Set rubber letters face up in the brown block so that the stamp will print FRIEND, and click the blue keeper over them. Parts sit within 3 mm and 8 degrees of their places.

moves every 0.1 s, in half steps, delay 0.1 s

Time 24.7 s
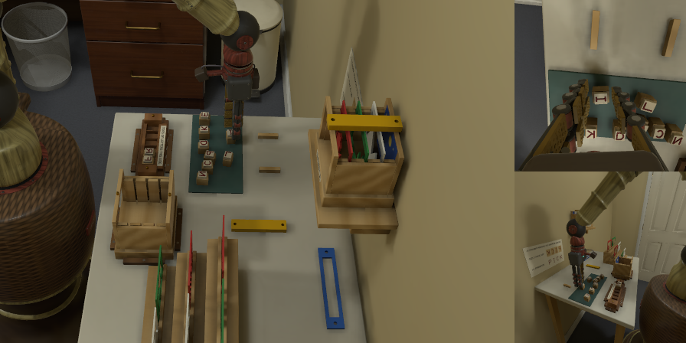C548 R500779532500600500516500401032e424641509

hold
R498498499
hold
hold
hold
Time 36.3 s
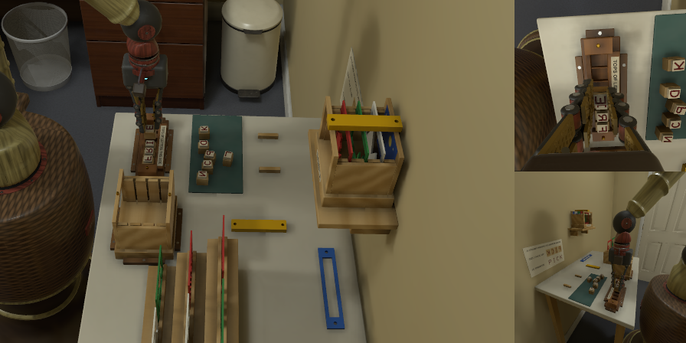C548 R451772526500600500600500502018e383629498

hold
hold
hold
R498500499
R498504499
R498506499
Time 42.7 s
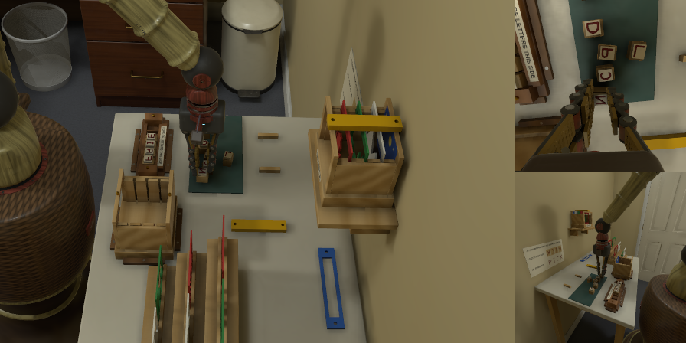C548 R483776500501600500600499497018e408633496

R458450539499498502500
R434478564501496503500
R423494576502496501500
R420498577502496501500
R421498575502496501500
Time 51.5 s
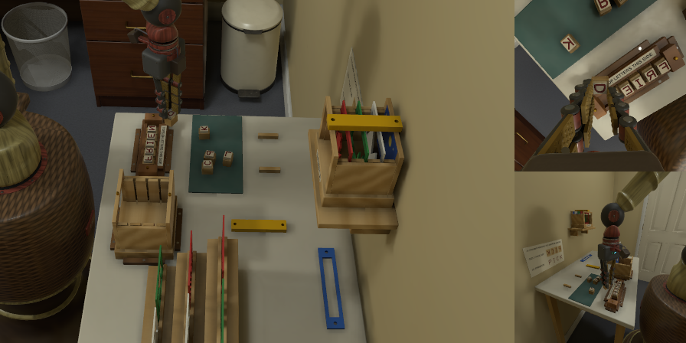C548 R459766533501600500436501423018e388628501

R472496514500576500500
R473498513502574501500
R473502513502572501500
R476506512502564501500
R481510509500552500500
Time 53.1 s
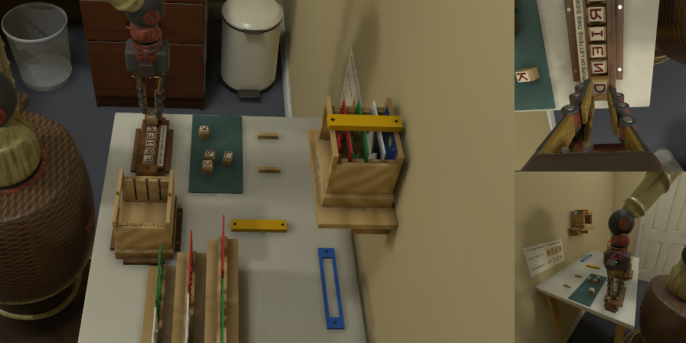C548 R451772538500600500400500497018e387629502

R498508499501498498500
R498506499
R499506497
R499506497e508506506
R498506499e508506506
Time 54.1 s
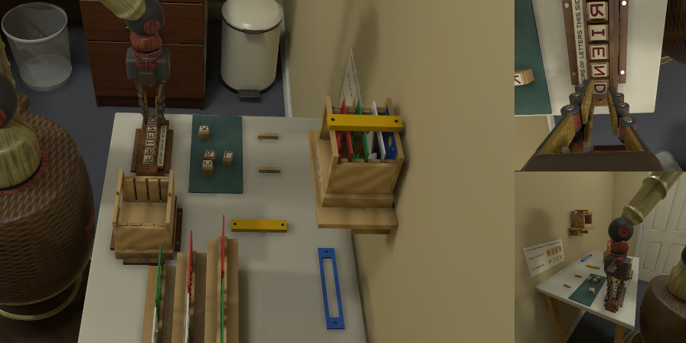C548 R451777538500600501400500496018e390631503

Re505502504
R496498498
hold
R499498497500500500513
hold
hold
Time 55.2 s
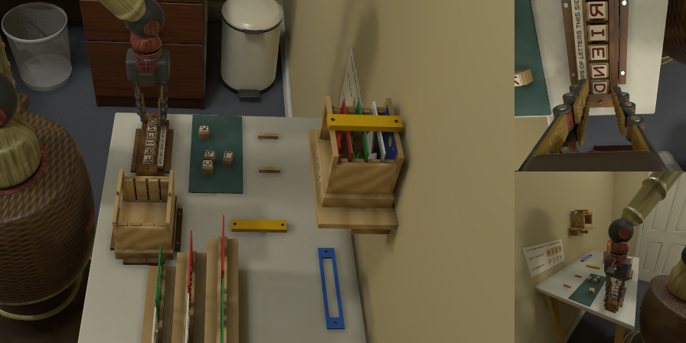C548 R451778538500600500400500496031e390631504

R504466495500500500484
R522460483499500497500
R544466468500502496500
R565478453500502494500
R579488442499500491500
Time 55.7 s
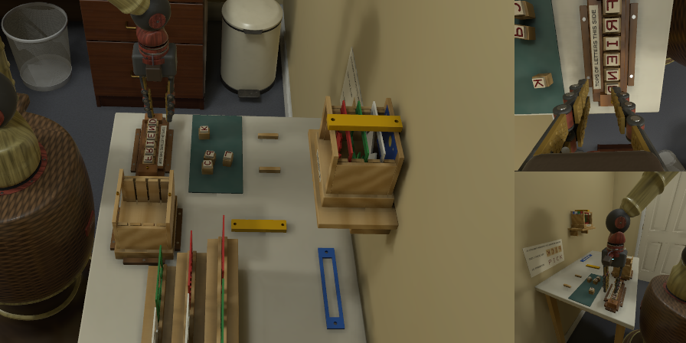C548 R460770532503600501400503497027e389629501

R585492438498500488500
R585492438498500488500
R585492438498500488500
R585494438498500488500
R585496438498500488500
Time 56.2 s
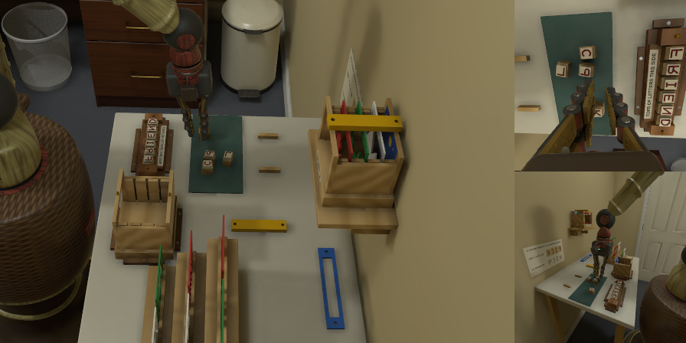C548 R481769517510599501401510497015e397630500

R585496436499500487500
R582500433500500485500
R581502432498500484500
R579504431498502484500
R577506430499502482500
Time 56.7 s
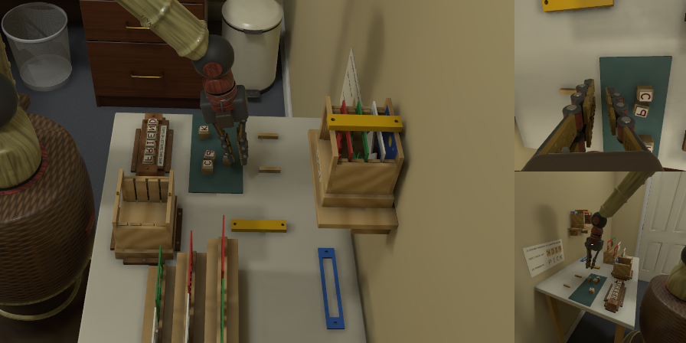C548 R506769498523597501403523498015e411634496

R576510428500500480500
R575512425500500478500
R575512425498500478500
R572512426498500478500
R568512426500500480500
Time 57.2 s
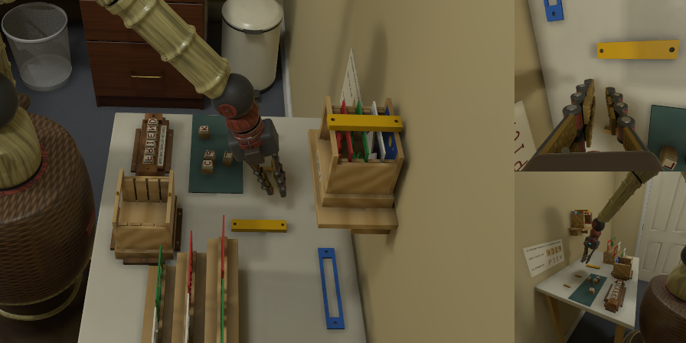C548 R527773478539592501408539498015e422640488

R563512427499500482500
R557512431497500481500
R553512435496500483500
R549512436497500486500
R549512436497500486500
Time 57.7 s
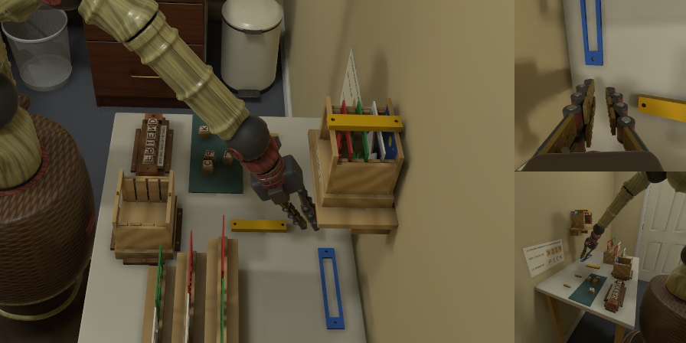C548 R543777459552586500414552497015e430650480

R543512440496500488500
R538510446496500488500
R528506460498500490500
R518504473
R507500488499500497500
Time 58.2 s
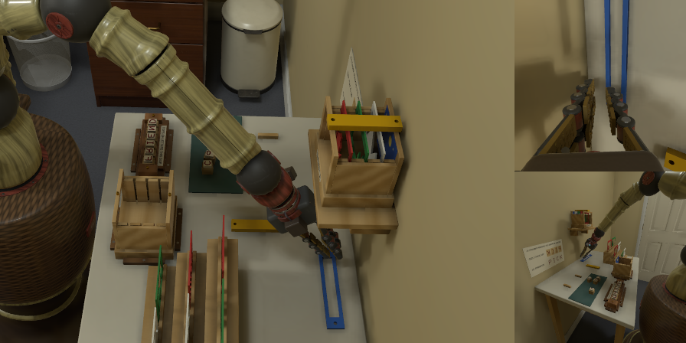C548 R552780446558581499419558495015e434659474

R501498498
hold
hold
hold
hold
hold
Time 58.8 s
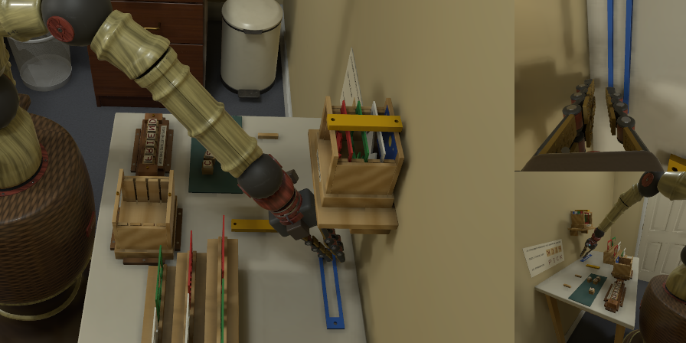C548 R552780446559581499419559495015e434659474

R497498501
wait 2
R499496502
hold
R497500501
R498506499
R499510497499502497500
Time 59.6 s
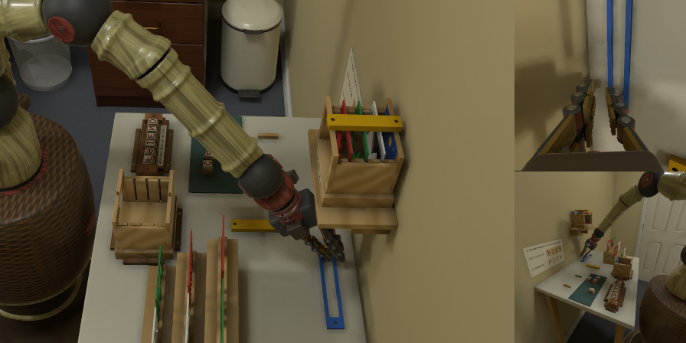C548 R553781446559581499419559495015e434660474

R498514499
R497512501500500500500
R498510499
R498506499
hold
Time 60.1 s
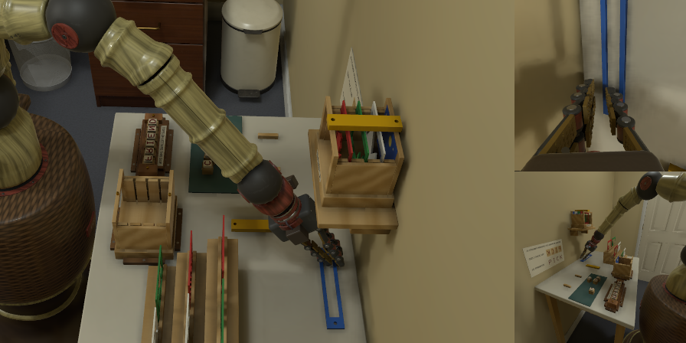C548 R553785446559581498419559496015e435662474

R497496501
hold
hold
R494498508
R490498520501500503500e505498509
R485496531502500505500e505494513
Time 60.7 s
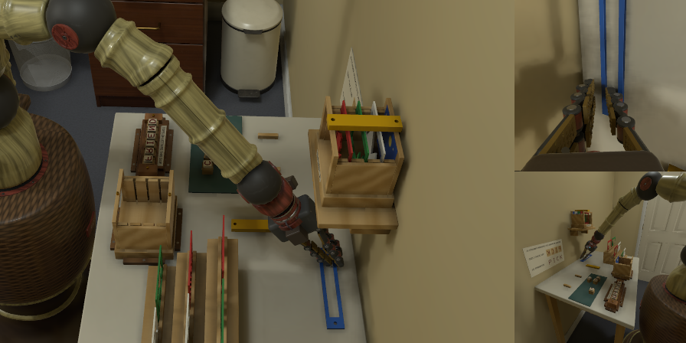C548 R552785447559581498419559496015e435662474

R482496538501500507500
R478498543501500507500
R477498545501500507500
R477498545502500510500
R478500547502500510500
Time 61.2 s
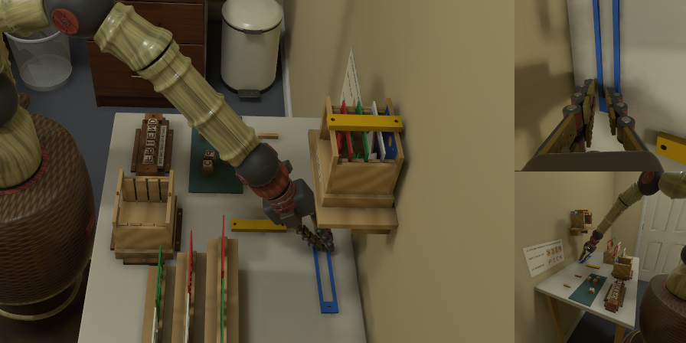C548 R547785458554584499416553497015e435656479

R481500546502500510500
R483498547502500510500
R485496550501500509500
R488496556501500509500
R491498559502500512500
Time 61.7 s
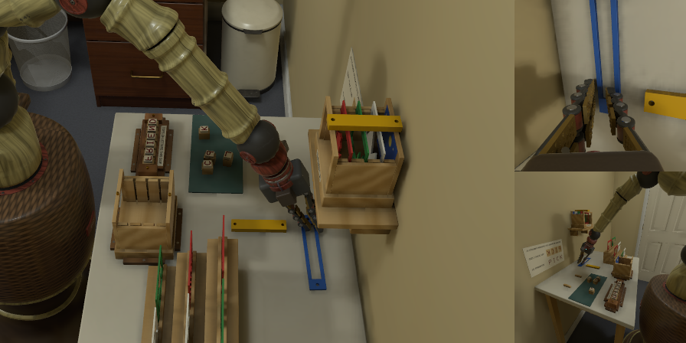C548 R543785472546589500411546497015e437651485

R493500562502500512500
R497498564500500511500
R497496564500500511500
R498496562502500512500
R496498561502500512500
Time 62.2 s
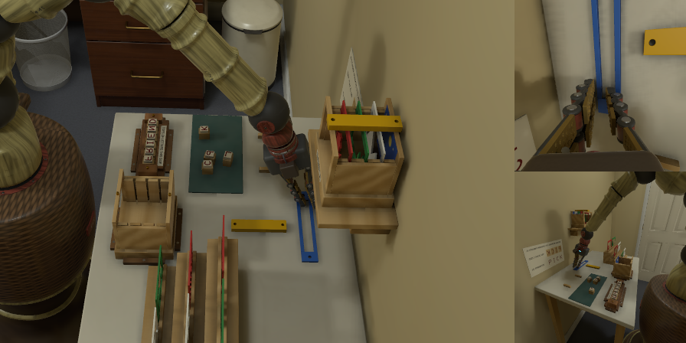C548 R542785489536593500407536498015e440650493

R498498562500500511500
R499496560500498511500
R496498550501498509500
R496498540501500507500
R498496530502500505500
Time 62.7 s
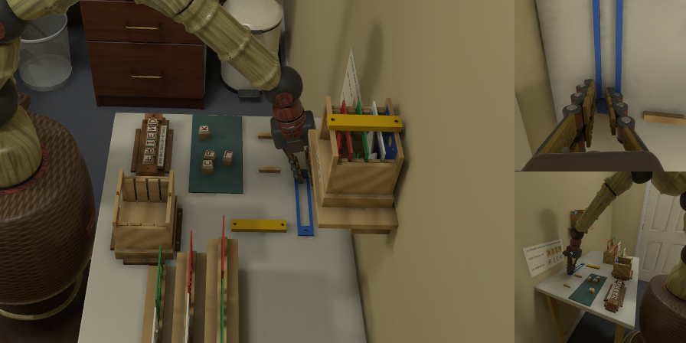C548 R542786505527596500404527497015e444651500

R498496521500500504532
R499488508
R500478496501500503500
R499474482501498509500
R498476469501498513500
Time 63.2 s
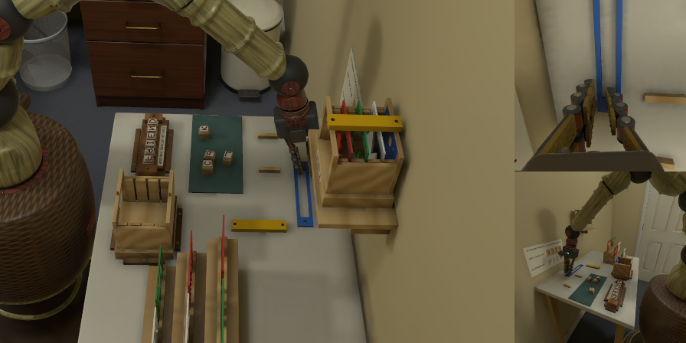C548 R542783508523597500403523497016e444651500

R496482457499496517500
R492486451498496521500
R493488454498496521500
R495490461499496517500
R495492470499496513500
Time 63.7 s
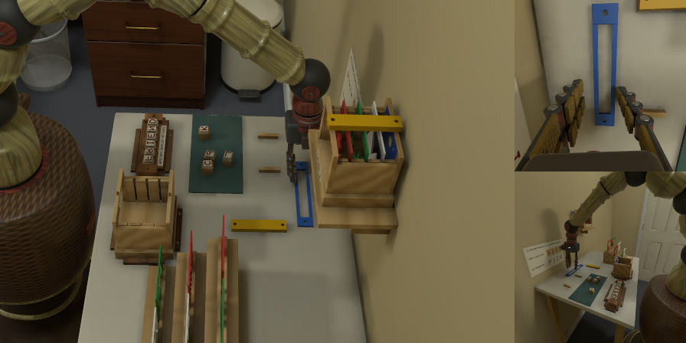C548 R541780497506600500400506493047e449654495

R495492481499498508500
R498494490500500504500
hold
hold
hold
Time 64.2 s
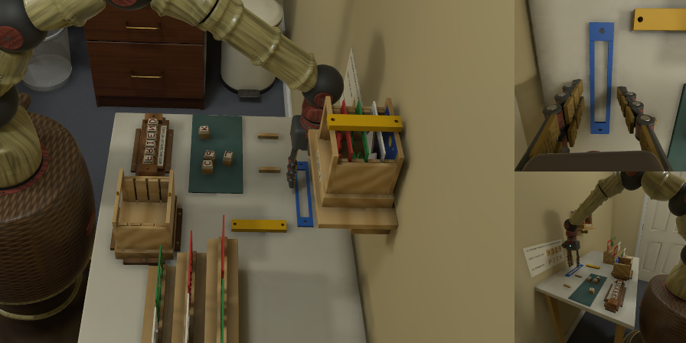C548 R541779493500600500400500492047e451655494

hold
hold
R497496497
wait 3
R498504499500504500500
R498514499500508500500
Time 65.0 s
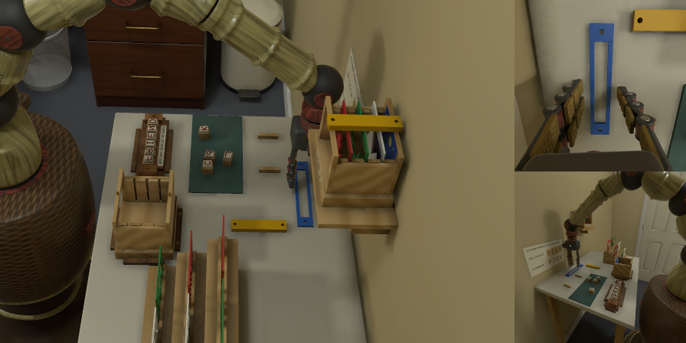C548 R541779493500600500400500493047e451655494

R496522498500508500500
R496522498500506500500
R496518498
R498514499500502500473
R498508499
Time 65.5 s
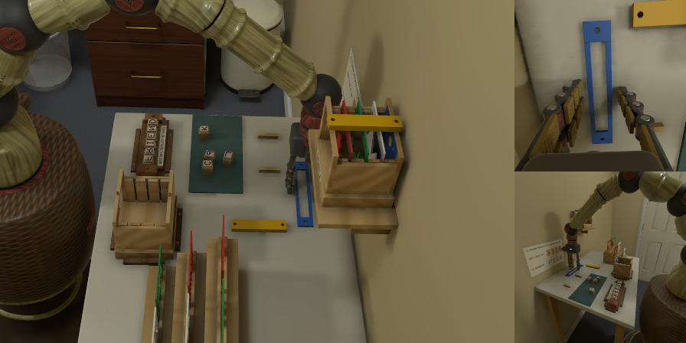C548 R541786493500600500400500498047e454658494

R498502499
hold
hold
hold
hold
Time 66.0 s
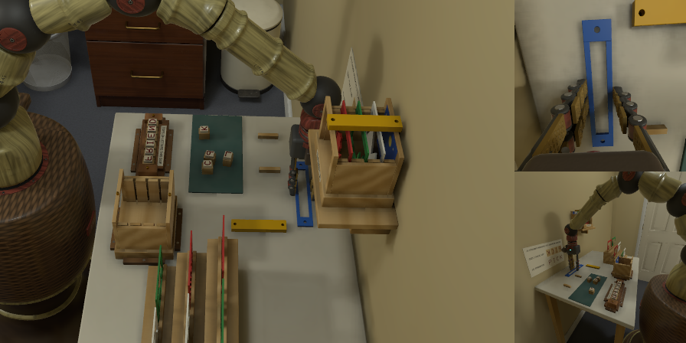C548 R541786493500600500400500498034e454658494

hold
R498480499
R498462499
R499440497
R492432499
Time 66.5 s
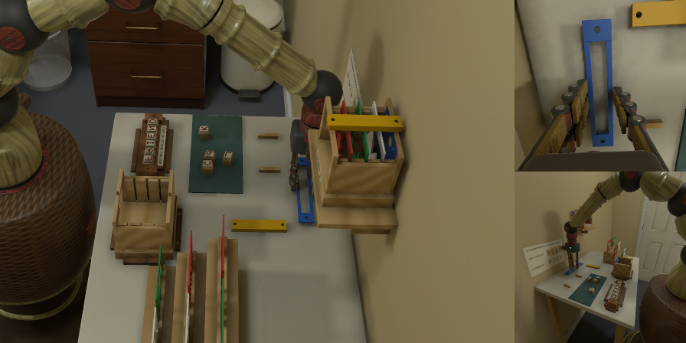C548 R541780493500600500400500498034e451655494

R469436507
R439450516
R416470524
R403486529
R401496530
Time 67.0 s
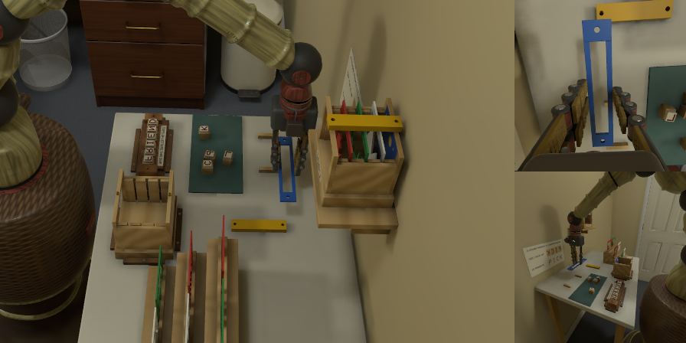C548 R524769499501600500400501498034e436643496

R400498527
R400498527
R400498527
R400496527
R401496530
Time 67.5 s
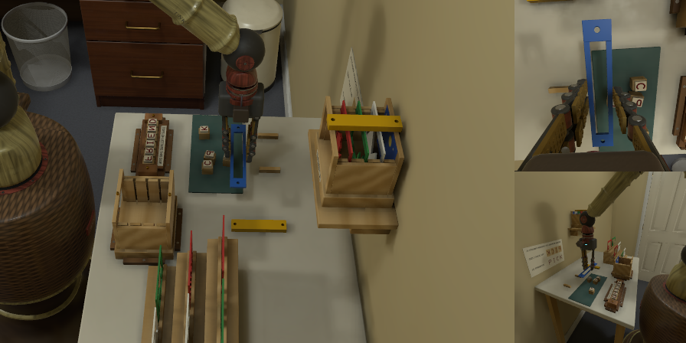C548 R497769507501600500400501498034e416634499

R401496530
R399498529
R400496527502498501500
R402496528
R403498529
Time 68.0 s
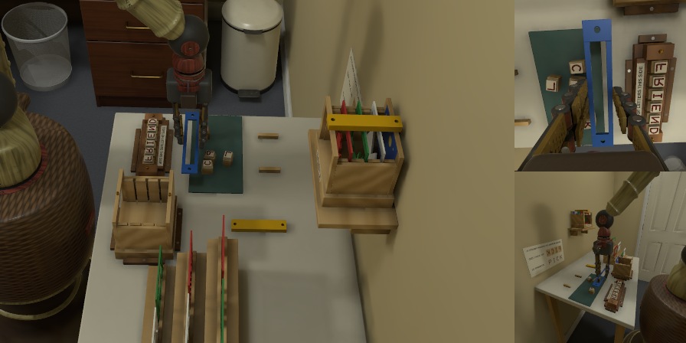C548 R470769515501600500400501498034e395629499

R407498526
R421502523
R438508518
R463518511
R485522505
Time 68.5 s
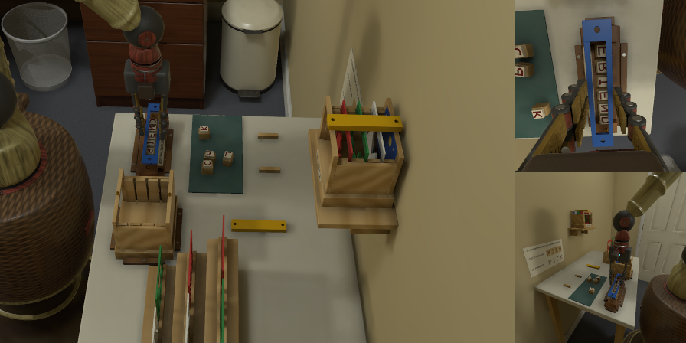C548 R452772521501600500400501497034e383627498

R496514500
R498502499500500500500
hold
hold
R499500497
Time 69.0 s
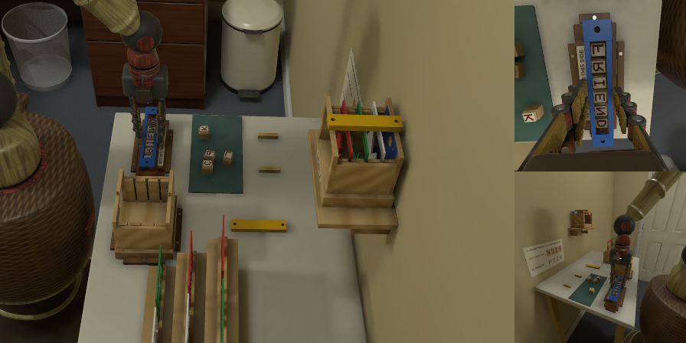C548 R451774521500600500400500498034e385628498

R499504497501500498500
R498506499
R498504499
R498504499
R498506499
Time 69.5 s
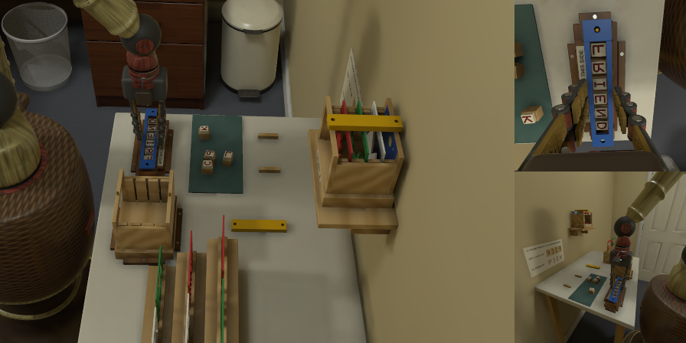C548 R451776521501600500400501498034e386628499

R496506498
R497506497
R497504497
R496504498
R496508498
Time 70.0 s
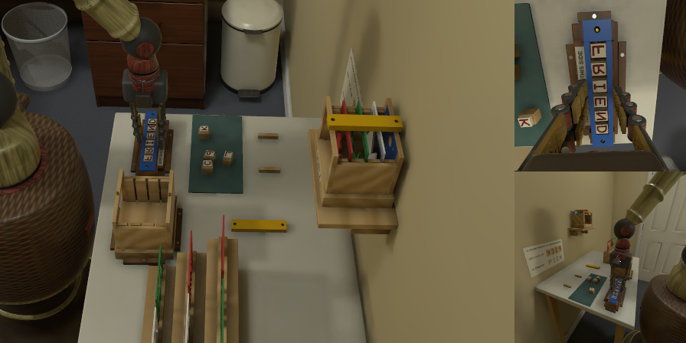C548 R451778521500600500400500498034e388629499

R494510498
R493512497
R493516497
hold
hold
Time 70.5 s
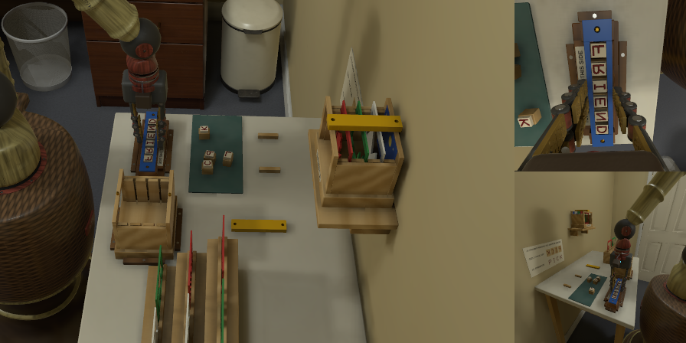C548 R451778521501600500400501497034e388629499

R494506498
R497498497
R499494497
R498492499
hold
hold
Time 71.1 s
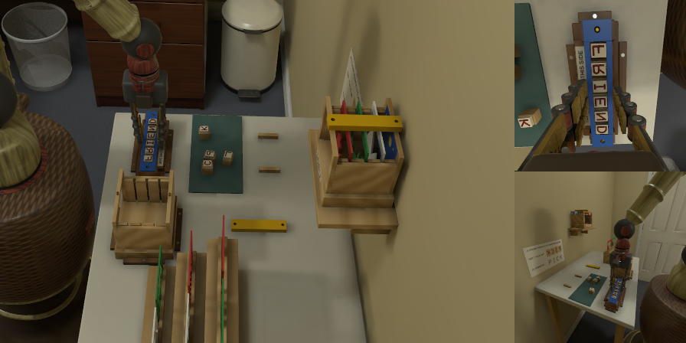C548 R451778521501600500400501498034e387629499

R497494497
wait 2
R498496499
hold
R498498499
R498500499500500500514
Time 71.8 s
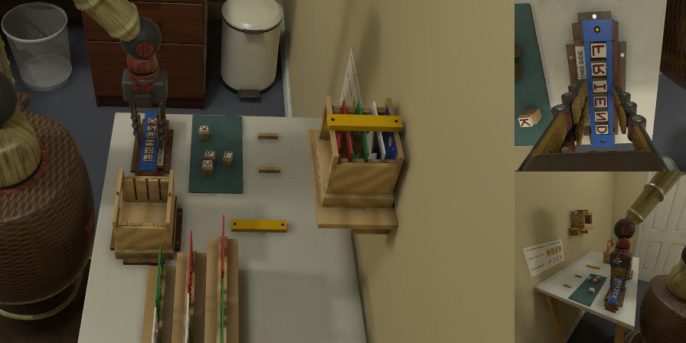C548 R451778521501600500400501498034e387629499

R498500499
hold
hold
hold
hold
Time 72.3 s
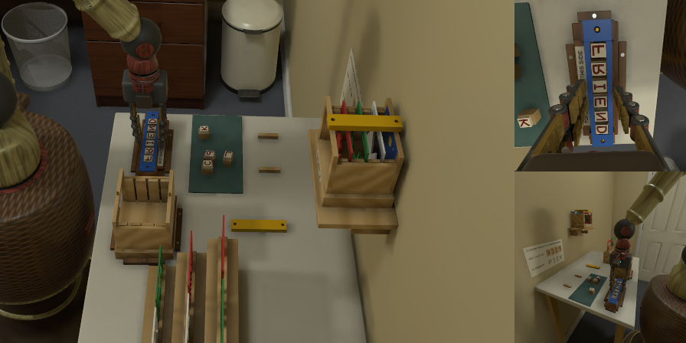C548 R451778521501600500400501498042e388629499

hold
hold
R499496497
R499484497
R496472498
R494456498
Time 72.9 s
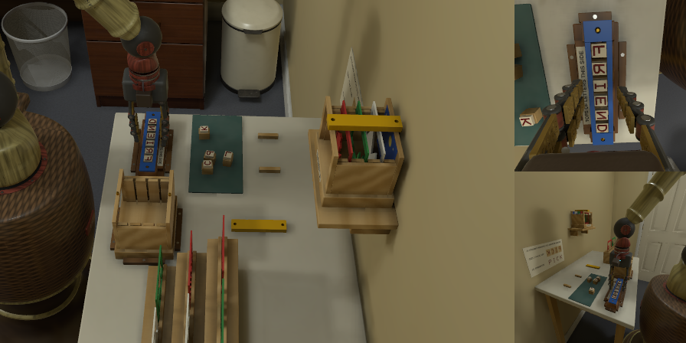C548 R451775521501600500400501498048e385628498

R491446496
R485436494
R480434492
R480440492
R482450492
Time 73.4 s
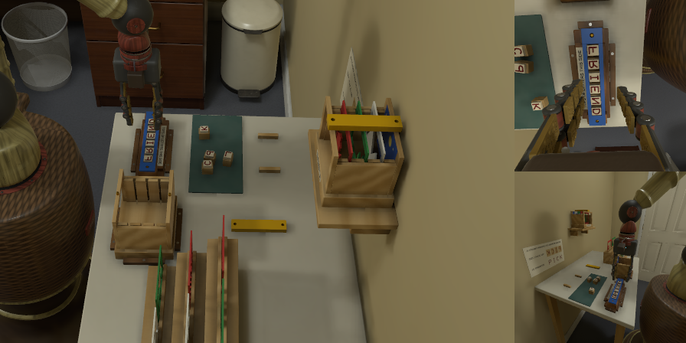C548 R447760519501600500400501497048e370625493

R485462494
R489474495
R493486497
hold
hold
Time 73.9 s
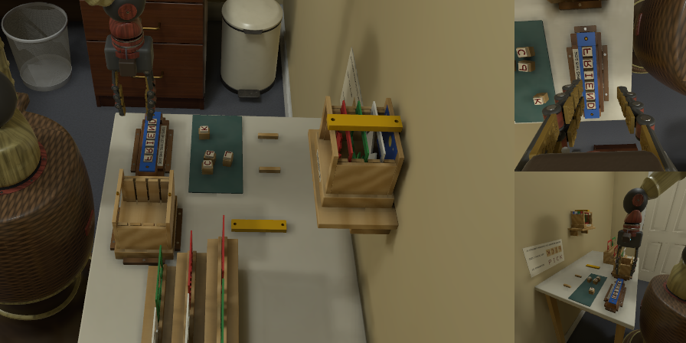C548 R445754519501600500400501497048e364625491

hold
hold
hold
hold
hold
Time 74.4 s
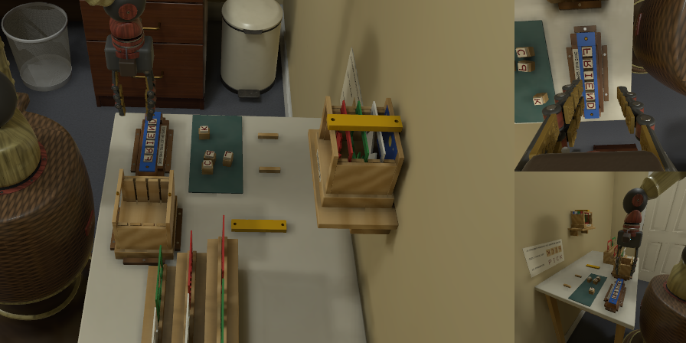C548 R445754519501600500400501497048e364625491

hold
hold
hold
hold
hold
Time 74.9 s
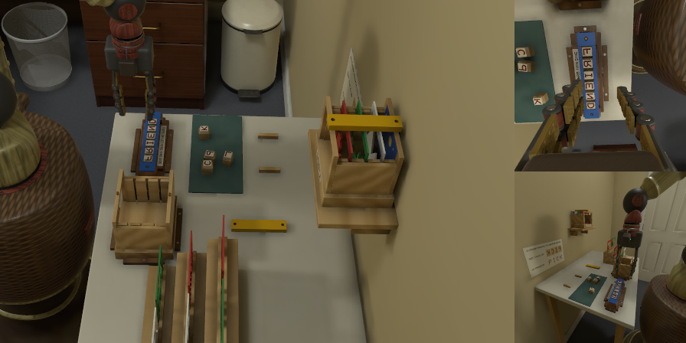C548 R445754519501600500400501497048e364625491

done
